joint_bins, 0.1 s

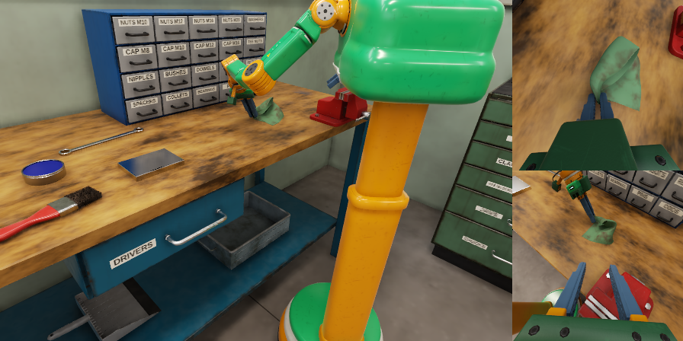R joints 50 30 -64 124 -119 65 1, 308 74 1034, 13 70 -70, 99 -17 1, 41. L joints -18 41 29 92 73 -75 -40, 328 344 905, 44 -33 -84, -34 -92 18, 8. Torso joints 897. Camera -830 361 1293, 88 -3 -48, -1 -100 4

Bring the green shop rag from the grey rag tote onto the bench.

128 128 128 128 128 128 128 131 129 128 128 127 128 128 128 107 128
